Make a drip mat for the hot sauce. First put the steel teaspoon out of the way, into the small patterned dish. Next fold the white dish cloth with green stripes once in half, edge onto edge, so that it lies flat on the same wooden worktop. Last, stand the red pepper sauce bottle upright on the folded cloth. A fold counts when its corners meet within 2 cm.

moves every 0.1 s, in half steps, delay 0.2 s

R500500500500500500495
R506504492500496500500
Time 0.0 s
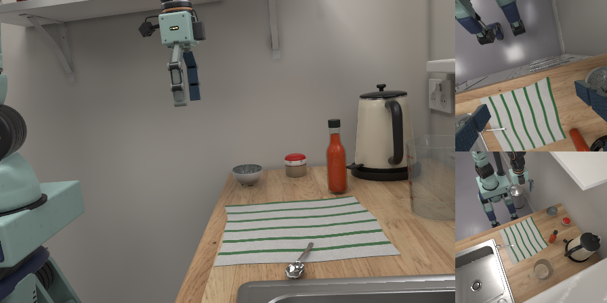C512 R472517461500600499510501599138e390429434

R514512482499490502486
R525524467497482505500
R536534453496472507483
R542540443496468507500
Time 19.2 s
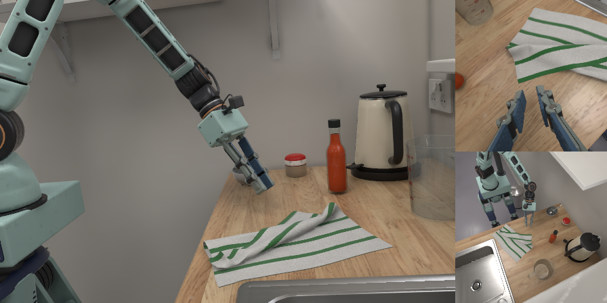C512 R507563456547582468444500417022e423442447

R516510488500498500500
R534522478500494500500
R548532468500492500500
R552534465500490500500
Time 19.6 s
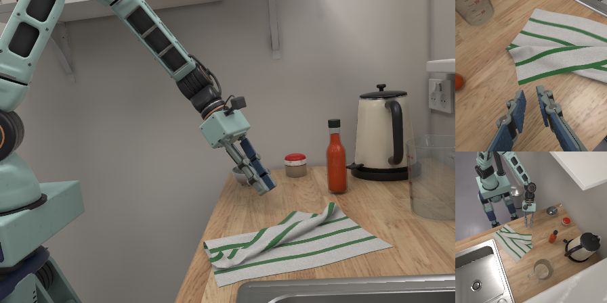C512 R512566453548582469446500416022e426443447

R541532472
R527528482502496500500
R511526493
R501524498500498498493
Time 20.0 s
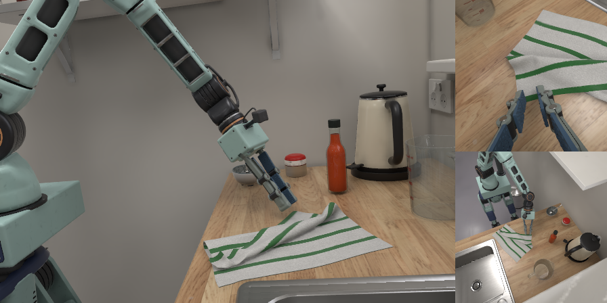C512 R519572448549582471449500414022e433448446

R498516499
R497504497500500500489
R497504495
R497502495500500500495
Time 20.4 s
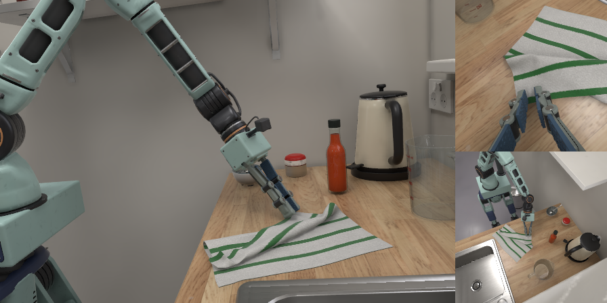C512 R519575447550582471450500413009e434449447

R496502493
R496502493
hold
hold
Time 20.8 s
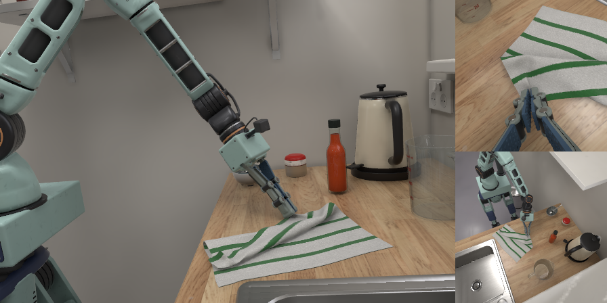C512 R518575446550582471450500413002e434449447

hold
R502498500
R507484496507504503500
R512464491516508507500
R517444484525510509500
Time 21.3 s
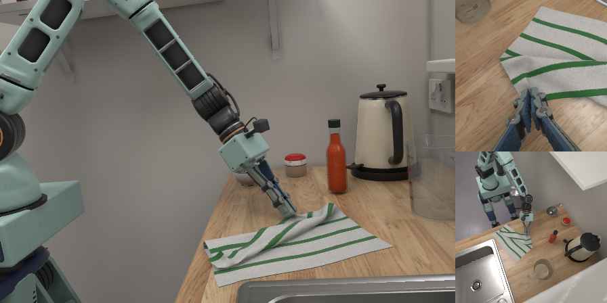C512 R519574445549583472449501414002e434448445

R517436476529514510500
R511440467531514511500
R503448458534514513500
R499452453534516513500
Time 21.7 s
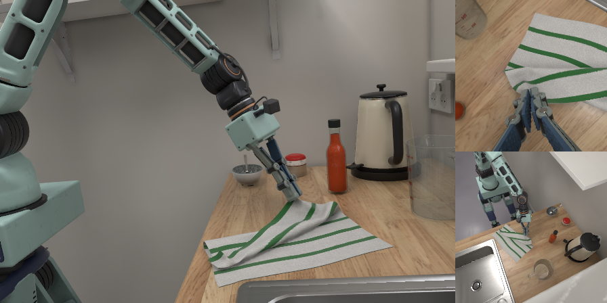C512 R521562440541590485441514421002e429443429

R504454454534516513500
R511460452534514513500
R520468446534514513500
R535480440534516513500
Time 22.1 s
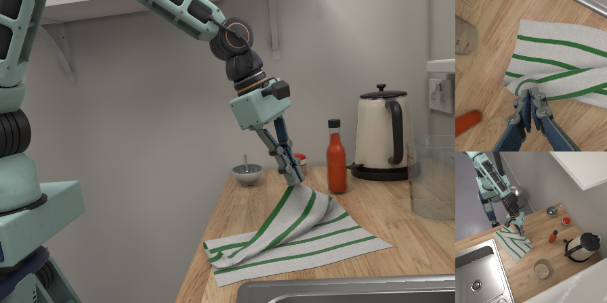C512 R522552428530595507429527435002e425443412

R549490437534516513500
R552504439534516513500
R550516441534516513500
R547526446533516511500
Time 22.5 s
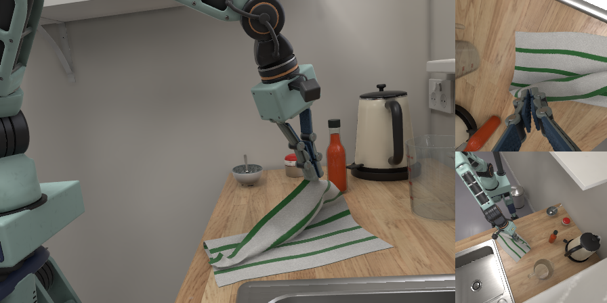C512 R532550415523593527419534452002e432454396

R546534448533516511500
R541542454531514511500
R535550457529514510500
R526544469522512507500
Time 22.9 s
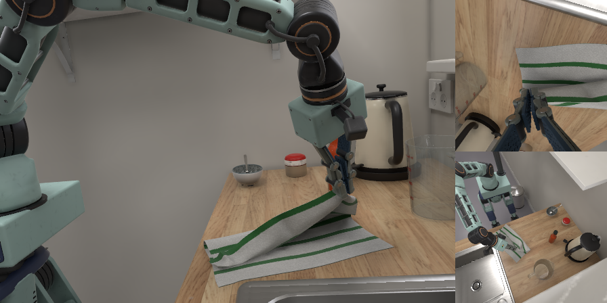C512 R540557405519587545412536468002e442474383

R518532479515510505500
R510514491507504503500
R501504498502502501500
R500500500
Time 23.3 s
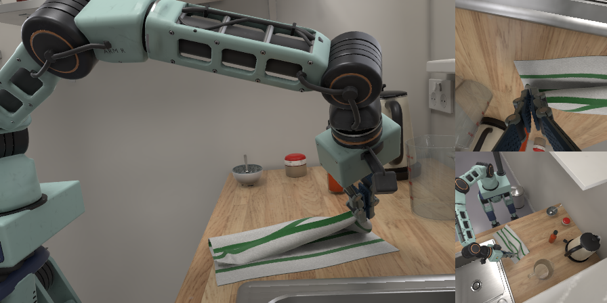C512 R544564400519581555409535478002e447487380

hold
hold
hold
hold
R504500489502504500500
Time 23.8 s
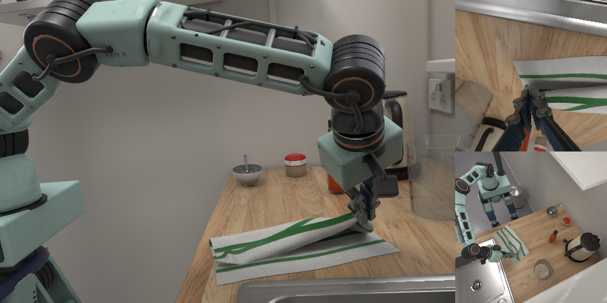C512 R544564400519581555409535479002e447487379

R507500476506508501500
R508500463511510504500
R507502461512512506500
R509502467509510504500
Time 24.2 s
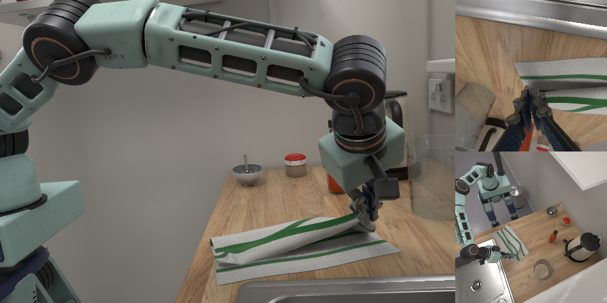C512 R545564396521579557408535485002e448491378

R507502476506508501500
R503502487
hold
hold
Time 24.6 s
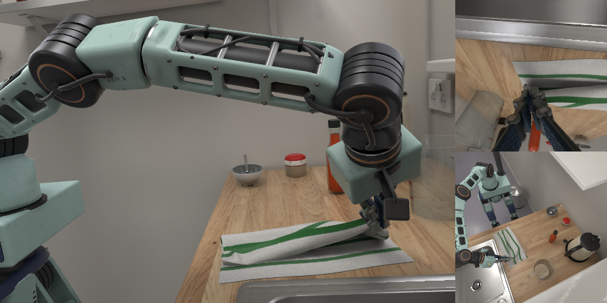C512 R546564390523577560406534492002e448495376

hold
R501510498501506504500
R501520496504514507500
R503528493504518509500
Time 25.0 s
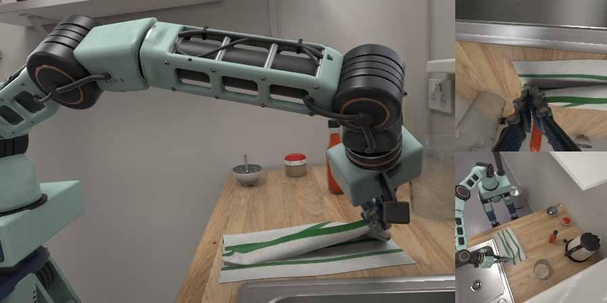C512 R546564390523577560406534493002e448496376

R504530491502518508500
R505530487501514504500
R505528485500506502500
R504516489
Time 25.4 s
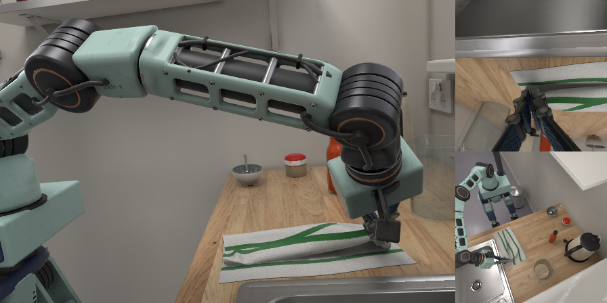C512 R547570389526577559404529505002e448497375

hold
hold
hold
hold
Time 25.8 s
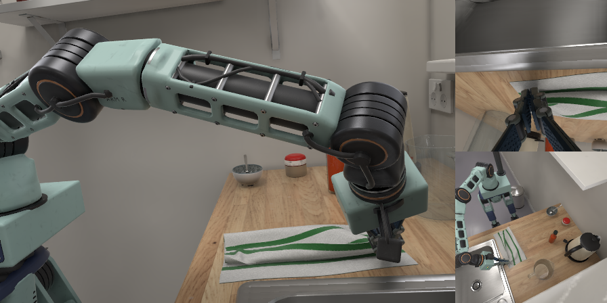C512 R547573387527577558404528507002e449499375

hold
hold
R500500500500500500528
hold
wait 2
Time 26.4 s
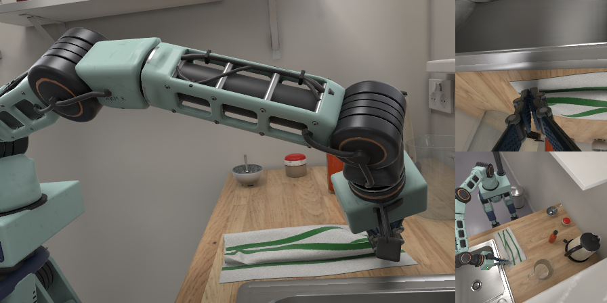C512 R547573387527577558404528507007e448499375

hold
hold
R500498498
R496488491
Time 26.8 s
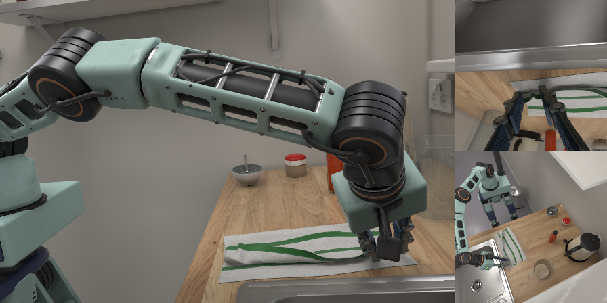C512 R547573387527577558404528507030e448499375

R491474479
R487454470
R485442469500500500504
R486434483
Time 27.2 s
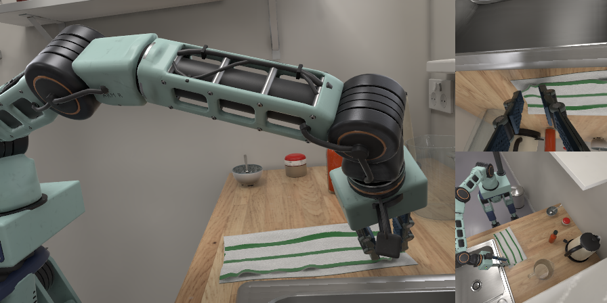C512 R546569384527577558404528507030e447497374

R487434499
R491446506
R495464505
R499484502
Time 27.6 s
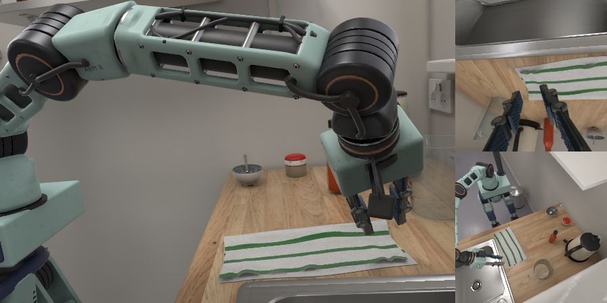C512 R543555381527577558404529507034e444489374

hold
hold
R499494523502504501500
R499486548503510503504
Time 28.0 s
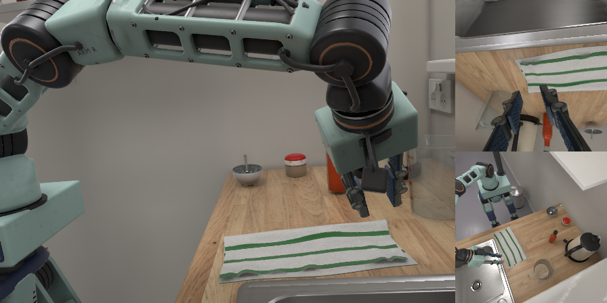C512 R543552382527577558404528507034e443488374

R498476572503516505500
R498472591506522509505
R497468601506524509500
R495468604506524509500
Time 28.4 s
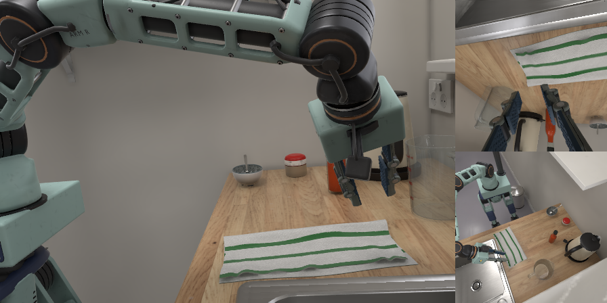C512 R543549393530576558405525516040e439476377

R498468605506524509500
R498468605506524509504
R498466605506524509500
R497468603506524509503
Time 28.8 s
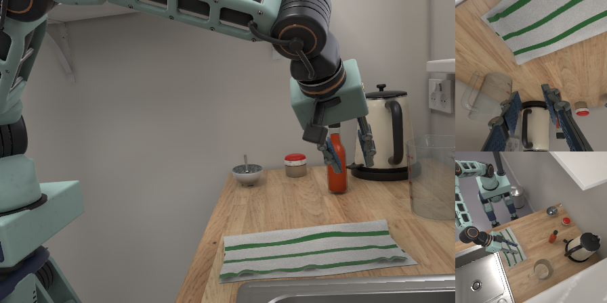C512 R543541419536576555409517537044e434462386

R498468605506524509500
R498468607506524509500
R498468605504524509500
R497468603506524509504
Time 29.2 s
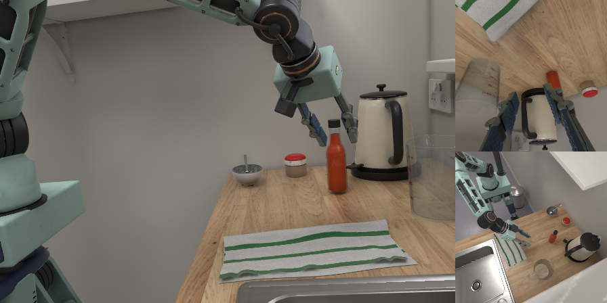C512 R542535439541576551415510552047e431452399

R498470599506524507500
R498474589504522507500
R498478570503516505500
R500486545503510503500
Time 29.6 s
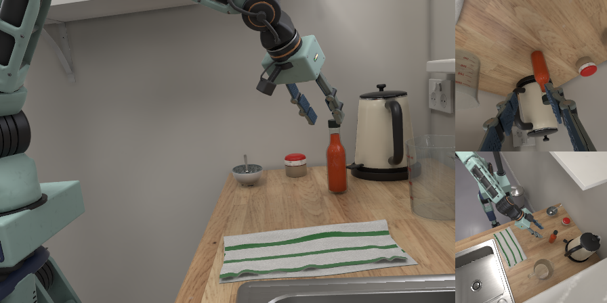C512 R542528461545576546426503567051e430445414

R501492520502506501500
hold
R499500502
hold
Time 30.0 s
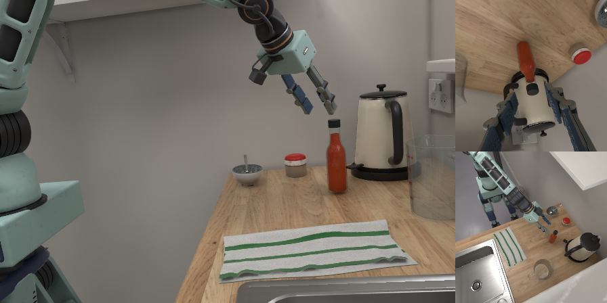C512 R542525470546577544431500572051e429444419

R502504501
R511518510
R521538518
R531556528
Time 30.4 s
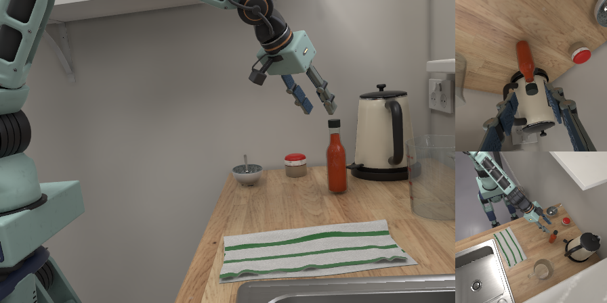C512 R543527471546576545431500572051e431445419

R534564533
R529554528
R521540522
R518530516
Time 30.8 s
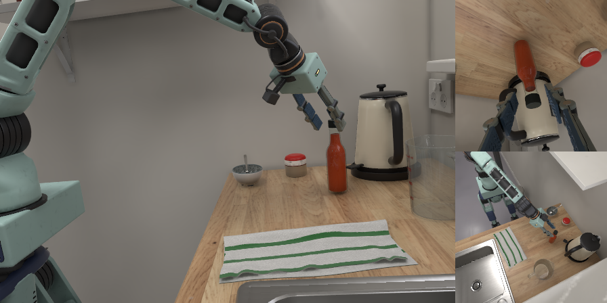C512 R550540477546577545430500572051e440453421

R516528515
R509516510
hold
hold
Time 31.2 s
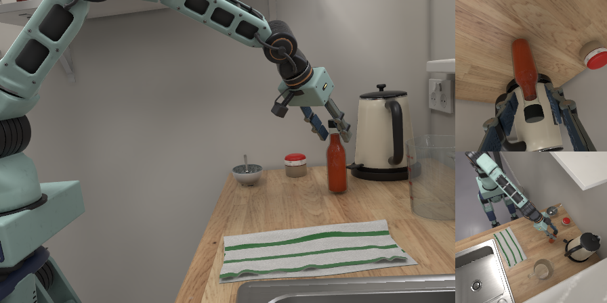C512 R553545480546577545431500572051e445457423

R500498500500500500460
R500500500500500500460
R500500500500500500460
R500500500500500500460
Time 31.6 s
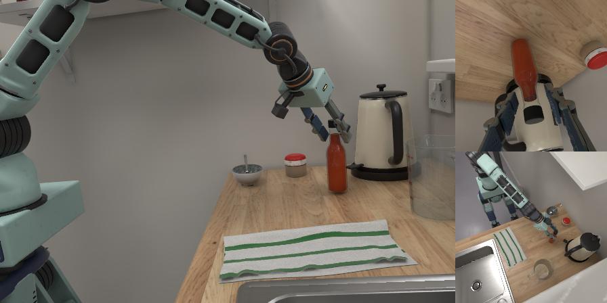C512 R553545480546576545431500572041e444456423

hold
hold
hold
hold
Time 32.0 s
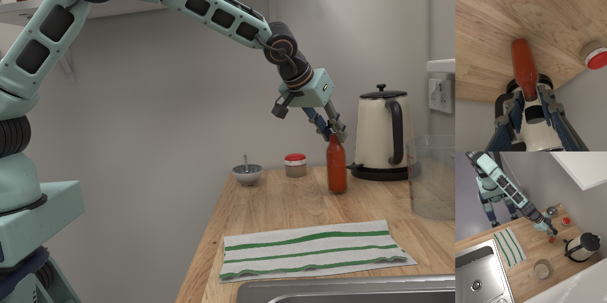C512 R553545480546576545431500572027e445456423

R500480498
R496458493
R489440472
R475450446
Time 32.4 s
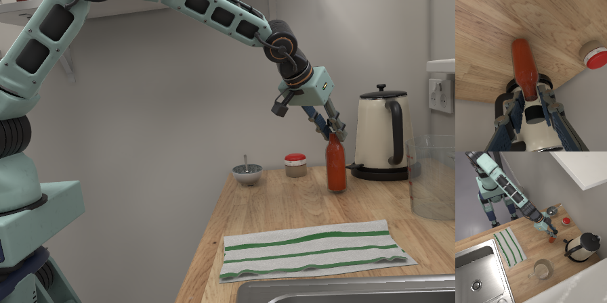C512 R553540479546576545431500572028e443455423

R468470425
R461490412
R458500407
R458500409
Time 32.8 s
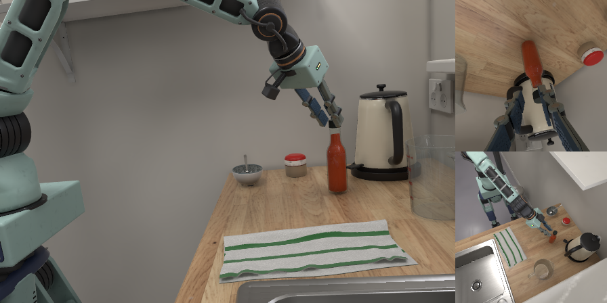C512 R546533464547576544431500572027e434448415

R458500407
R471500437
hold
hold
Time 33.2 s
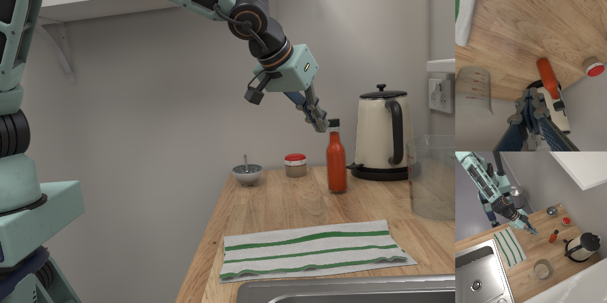C512 R537533446547576545431500572000e425445405

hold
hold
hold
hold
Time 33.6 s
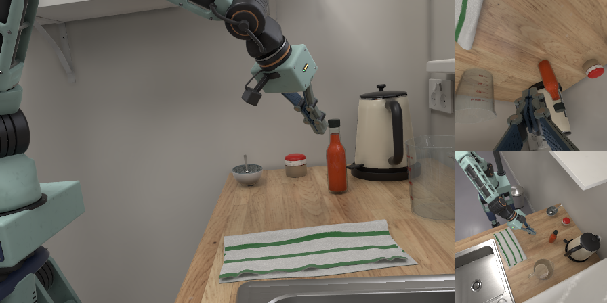C512 R537533447546577545431500572000e425445405

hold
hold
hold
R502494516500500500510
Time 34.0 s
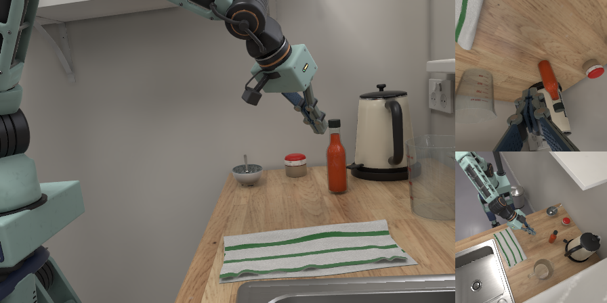C512 R537533447546577545431500572000e425445406

R506488534500500500527
R510482553
R511478565500500500535
R512476569
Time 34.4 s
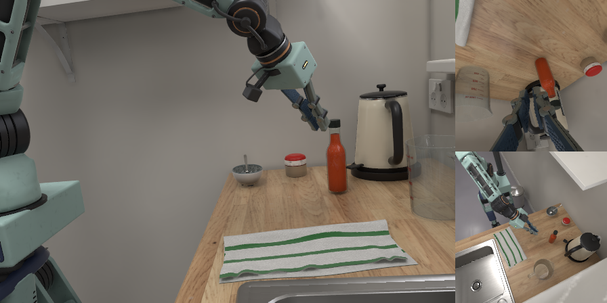C512 R539531453546577545431500572022e426445409

R511478565500500500516
R509482549
R506488534
R502494516
